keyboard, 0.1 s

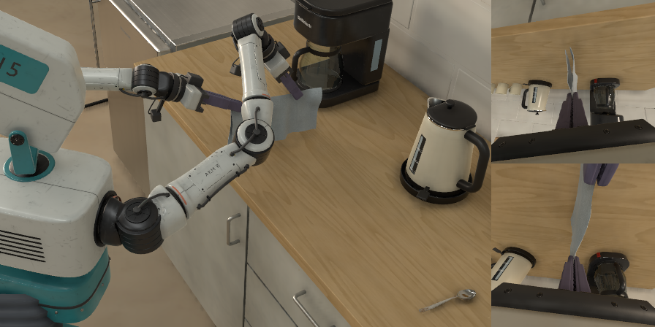R 164 1094 1598, 52 83 20, -40 3 91, 2. L 10 1095 1535, 84 46 28, -40 18 90, 3. Camera 2126, 2 64 77, 100 -3 0

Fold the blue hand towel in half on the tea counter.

R> d8 f2 s11 k1 L> d8 f3 s11
